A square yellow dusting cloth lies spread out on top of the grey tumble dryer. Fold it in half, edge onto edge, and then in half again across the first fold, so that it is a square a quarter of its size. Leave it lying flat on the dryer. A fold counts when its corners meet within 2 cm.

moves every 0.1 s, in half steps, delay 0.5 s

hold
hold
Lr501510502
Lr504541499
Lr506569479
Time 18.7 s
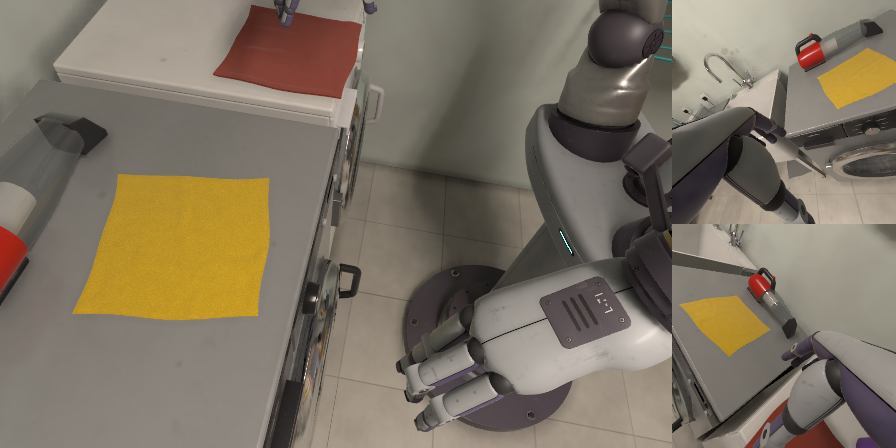C556 R500590400499600500403500476106t516488636i528615637m506616638r482616634 L536595276501600500597499525106t517512636i528385637m505384638r482384634

Lr505567459
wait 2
Lr500505490
Lr500503492
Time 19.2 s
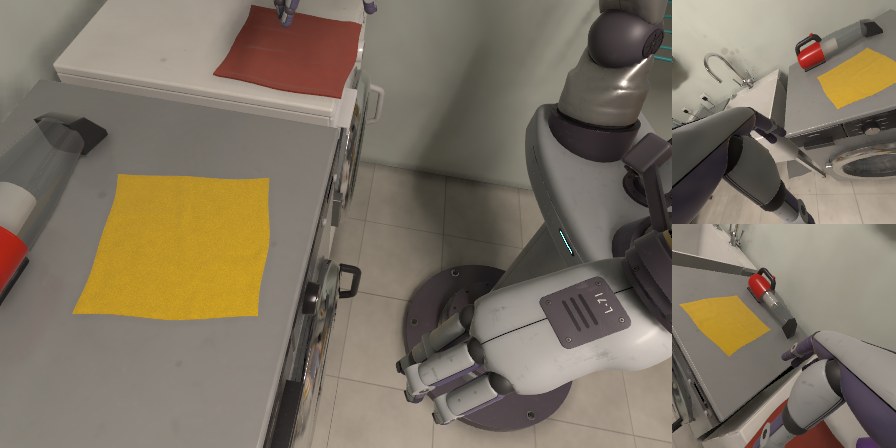C556 R500590400499600500403500476106t516488636i528615637m505616638r482616634 L536595276501600500597499525106t517512636i528385637m506384638r486428631

hold
Rr501490502 Lr500500497
Rr504459498
Rr506432479
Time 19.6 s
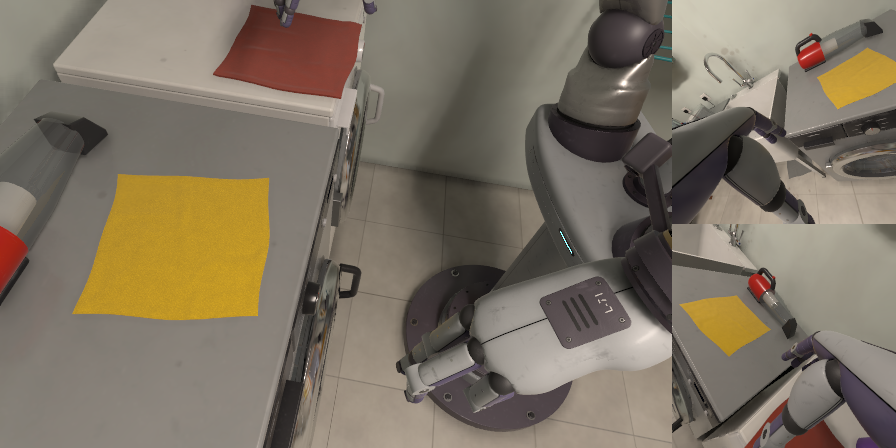C556 R500590400499600500403500476106t516488636i528615637m506616638r482616634 L536595276501600500597499525106t516512636i528385637m506384638r489468594

Rr505434459
Rr503462465
Rr501484476
Rr500495488
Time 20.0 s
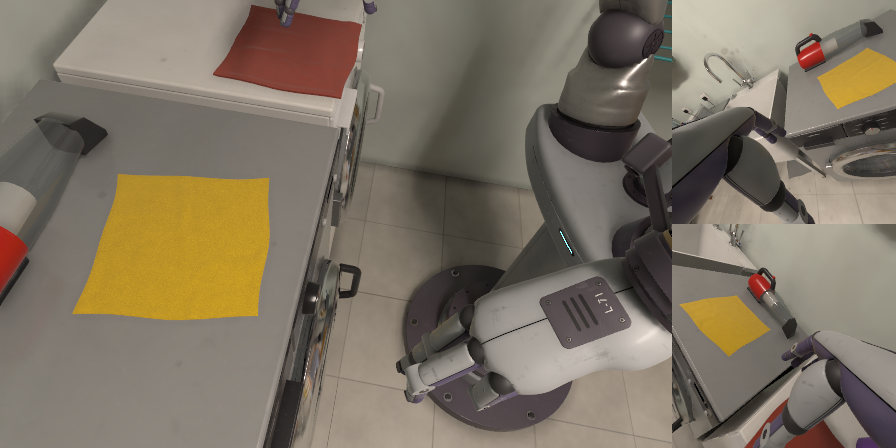C556 R500590400499600500403500476106t516488636i528615637m505616638r484599636 L536595276501600500597499525106t516512636i528385637m506384638r489469588

Rr500497493
R496506492500502500500t500506501i499494501m500494500 L490504506500502500500t500494501i499506501m500506500
R490514480500504500500t500511501i499489501m500488500 L474512516500504500500t500489501i499511501m500512500
R482526466500504500500t500512501i499488500m500488500 L456522528500506500500t500488501i499512500m500512500
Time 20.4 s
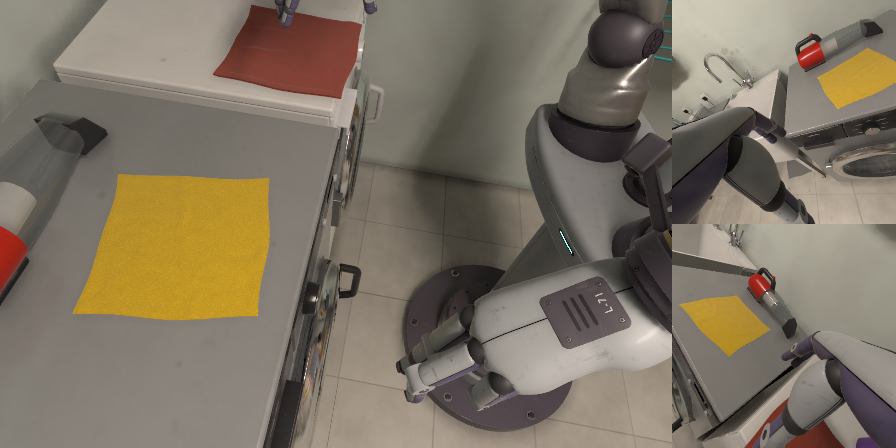C556 R500590400499600500403500476106t516488636i528615637m505616638r489535598 L536595276501600500597499525106t516512636i528385637m505384638r489469588

R476534454500506500500t500512500i499490499m500488500 L442530539500506500500t500488500i499510500m500512500
R473540446500508500500t500511500i499490500m500488500 L434536543500506500500t500489500i499510500m500512500
R473540446500508500500t500511500i499488500m500488500 L432536543500508500500t500489500i499511500m500512500
R474540448500506500500t500512500i499488500m500488500 L434536543500508500500t500488500i499510500m500512500
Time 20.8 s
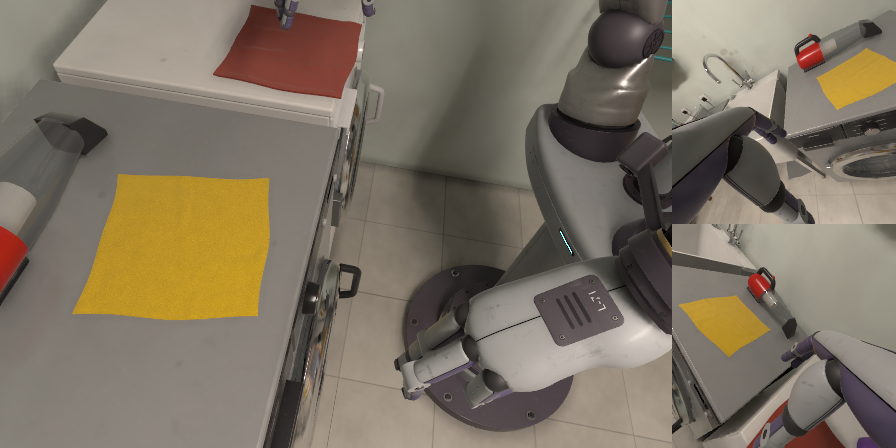C556 R499592398500600500403500477099t517494637i528608639m506610638r489531589 L533596277501600500597499524099t517506637i528392638m506391638r489469588

R473544446500506500500t500510500i499489500m500488500 L432538545500508500500t500490500i499510500m500512500
R474544448500506500500t500510500i499494500m500493500 L434538543502508502500t500490500i499511500m500506500
R474544450500508500500t500507500i500495500m500495500 L434540543502508502500t500493500i500505500m500505500
R474544450500508500500t500502500i500496500m500497500 L434540543500508502500t500498500i500504500m500503500
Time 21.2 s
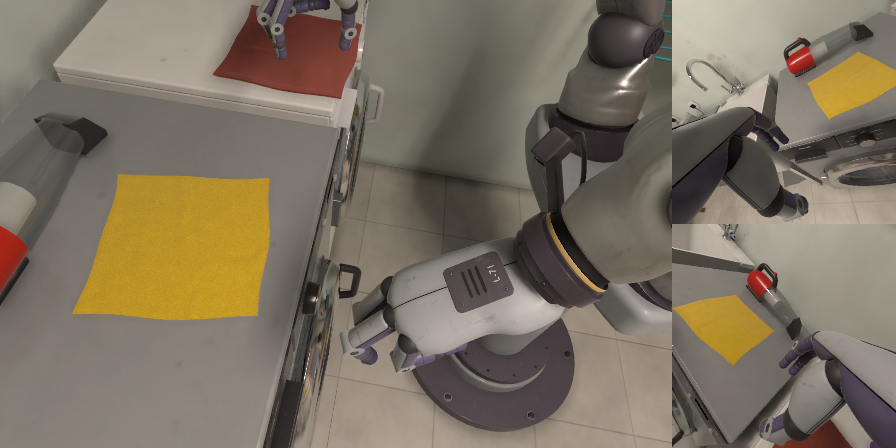C556 R494600387500600500402500482069t517509637i526594638m505594638r489531589 L520603286501600500598499519069t517491637i526406638m505407638r489469588

R474546452498506500500i500499500m500499500 L434542541500506500500t500501500i500502500m500501500
R474548452498506500500t500506499i500495499m500495499r500500498 L436542541500506500500t500495499i500505499m500503499r500501499
R474550452500508500500t500502500i500499500m500499500r500500499 L436546541500508502500t500498500i500501500m500501500r500500501
R478548454500508500500t500505499i500497499m500497499r500500499 L440544537500508502500t500496499i500502499m500503499r500500499
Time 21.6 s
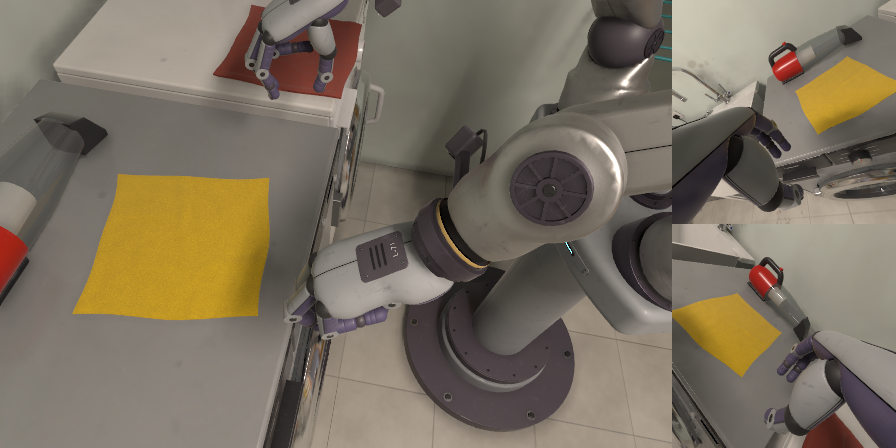C556 R489608377501600501401501486047t517520637i525584638m506583638r489530589 L507610294501600500599499513047t517480637i525417638m506417638r489469588

R480542462500506500500t500499500i500501500m500501500r500500501 L448540534500506500500t500501500i500499500m500500501r500500501
R484534470500506500500 L456532528502506500500m500499500
R488528476500506500500 L466526520500506502500
R492518486 L480516512500504502500
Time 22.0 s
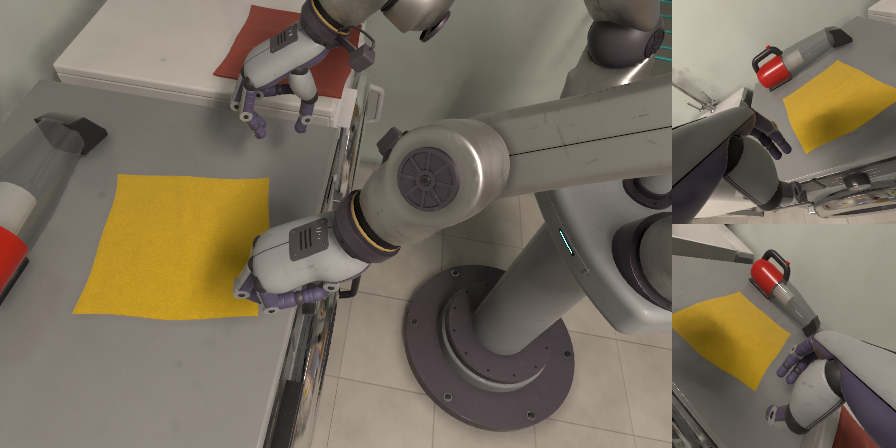C556 R483620365501600500400501492038t517524637i525579638m505578638r489531587 L491621305502600500600498507039t517476637i525421638m505420637r489470588

R496508494
L498500500
hold
hold
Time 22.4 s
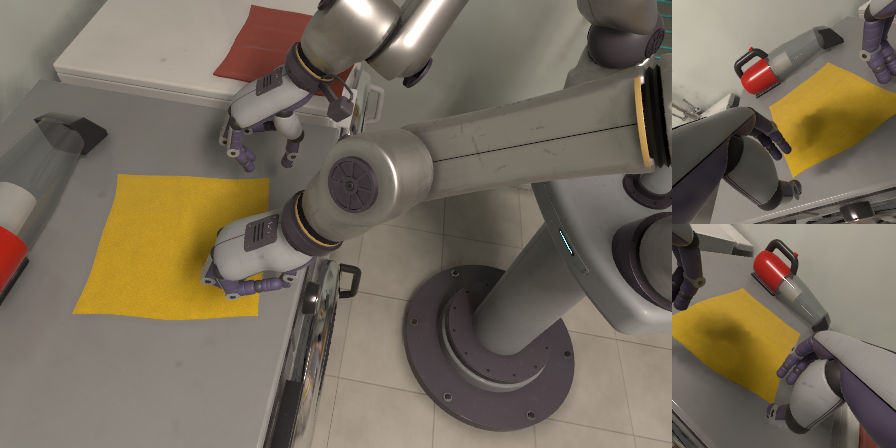C556 R480627359502600500400502497039t517524637i525579638m505579637r489530588 L482628310502600500600498503040t517476637i525421638m506420638r489470589

R494508502 L496508500
R486520502 L486520500500500498500
R484532500500500498500 L484530500
R486538500500500496500 L488536500500500498500
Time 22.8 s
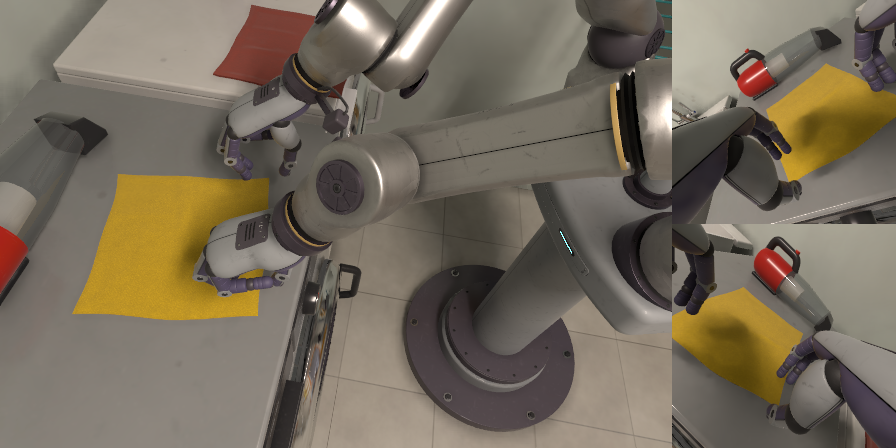C556 R479629357502600500400502498039t517524637i525579638m506579637r489530588 L480629311502600500600498502040t517477637i525421638m506420638r489470589

R492536500 L494534498500500498500
R498528500 L496528500
R500518500 L500520500
R500516500 L500516500
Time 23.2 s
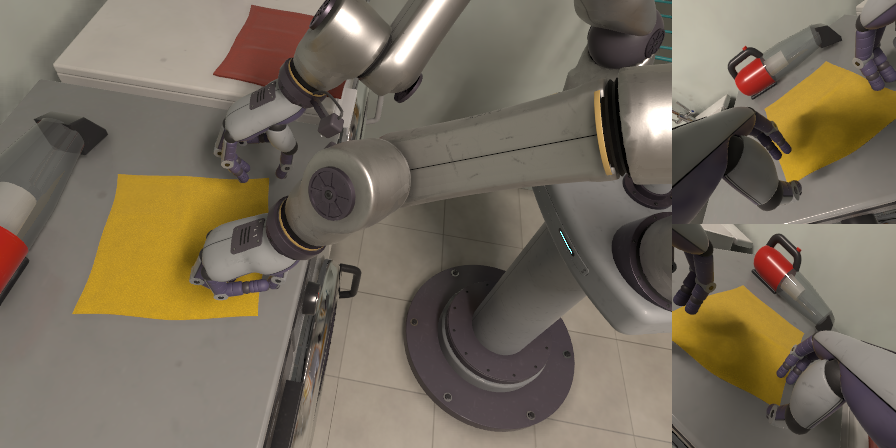C556 R477633358502600500400502498039t517524637i525579638m506579637r489530588 L478633311503600500600497502040t517477637i525421638m505420638r489470589

R500512500 L500510500
hold
Rm500501501 Li500499500
Rm500502501 Lm500500501
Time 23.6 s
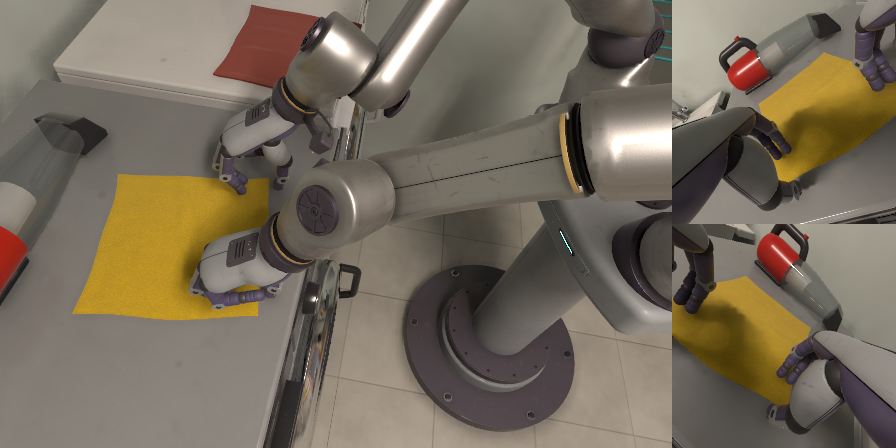C556 R476639357504600500400504497039t517524637i525579638m506579637r489530588 L477639311504600500600496502040t517477637i525421638m506420638r489470589

Li500498500m500499501
R508506500i500502501 L506506500
R516506500m500503502 L514506498m500499501
R520506500 L520506498
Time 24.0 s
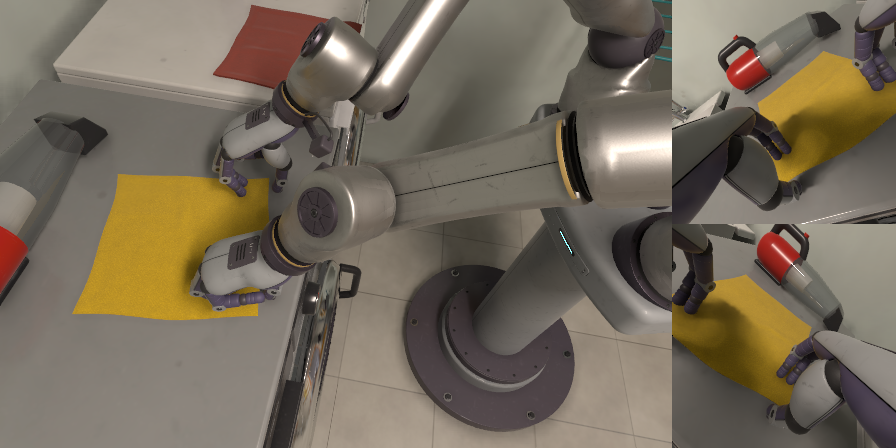C556 R475640357503600500400503497039t517524637i525579637m506578637r489530588 L477640311503600500600497502039t517477637i525421638m505421637r489470589

R522506500 L522506498
R518508500i500499500 L518506500m500500501
R510508500 L510506500i500501500
hold
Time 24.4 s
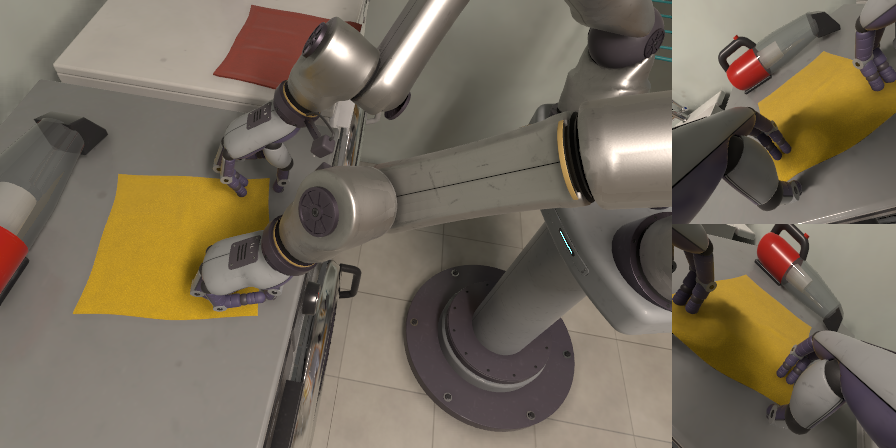C556 R477639357503600500400503497040t517524637i525581638m506580638r489530588 L478640311503600500600497502041t517477637i525420638m506420637r489470589

Rm500499500
hold
R502496502 L502496500
R498480502m500499500 L498478500
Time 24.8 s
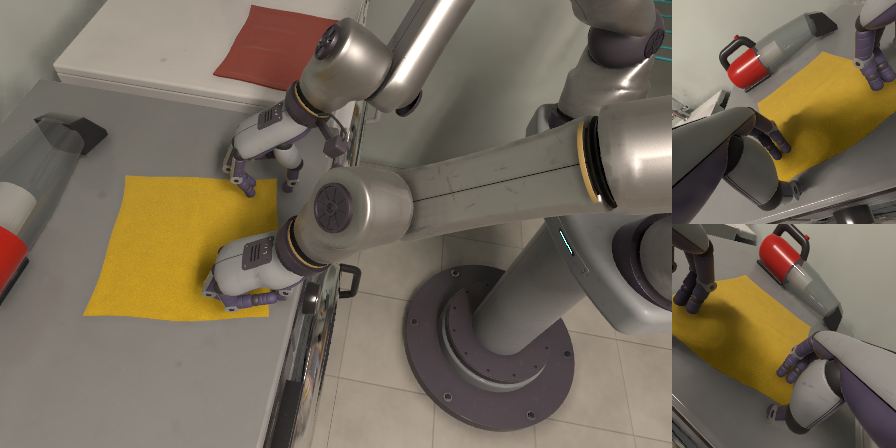C556 R480639357502600500400502497041t517524637i525580638m505581638r489530588 L481640311503600500600497502041t517477637i525420638m506420638r489470589

R486458500500502500500 L486458500500500500500
R472442498 L472444500m500500499
R456448498500500502500 L456450500500500502500
R440468497 L440468499
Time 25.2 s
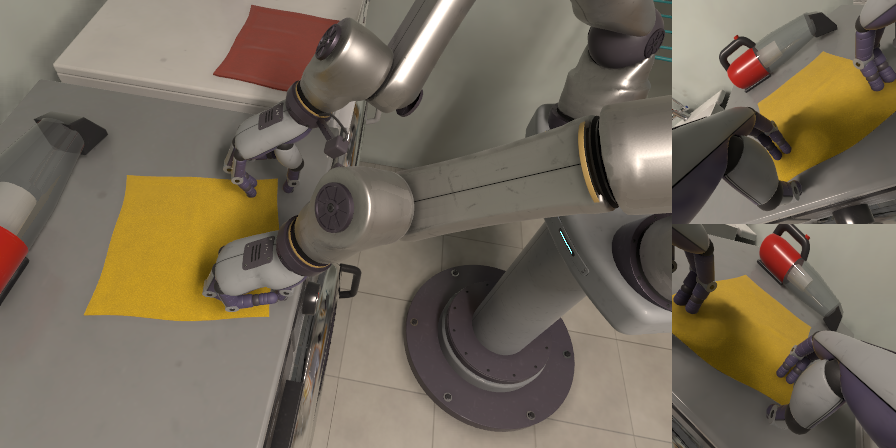C556 R480639357503600500400503497040t517524637i525580638m505580638r489530588 L481639311503600500600497502040t517477637i525421638m506420638r489470589

R442490499 L442488499
R458504500500500502500 L460502502
R476506500 L476506500498500502500
hold
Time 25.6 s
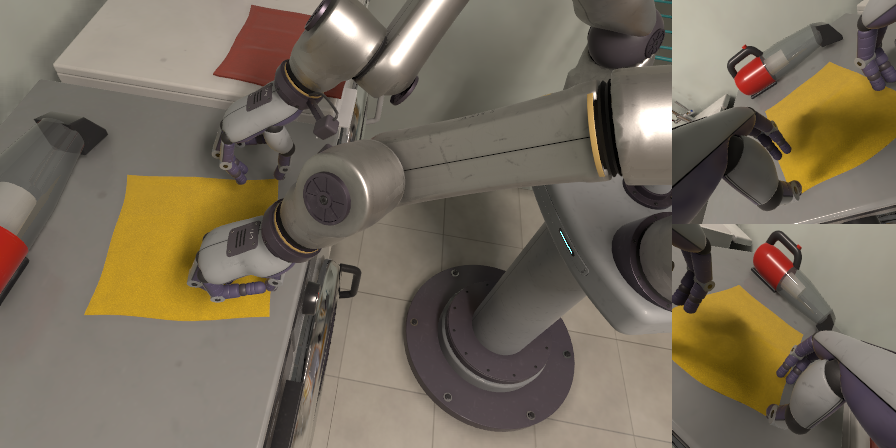C556 R474629357502600500400502498040t517524637i525580638m505580638r489530588 L475629311502600501600498502040t517477637i525421638m506420638r489470589

hold
hold
R496500498 L498500500
R486504498 L486504500
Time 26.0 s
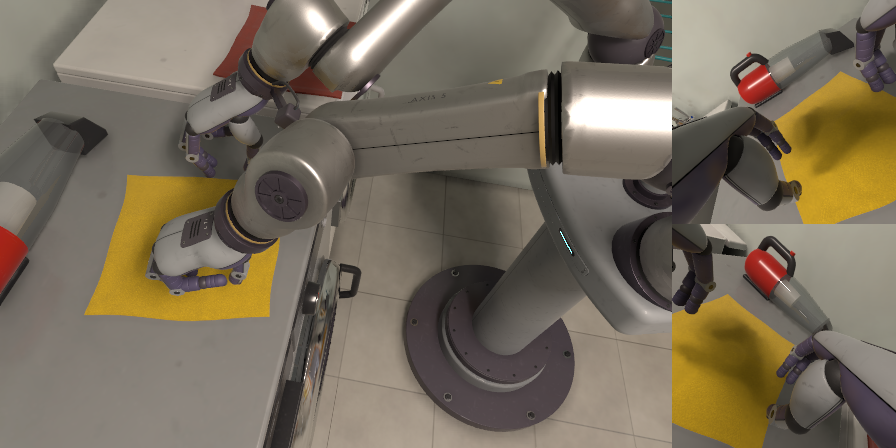C556 R465628357502600500400502498040t517524637i525580638m505580638r489530588 L466629311502600500600498501040t517477637i525421638m505420638r489470589

R472510500 L472512500
R460520500 L462522500
R456528500 L458528498
R466534500 L468532498
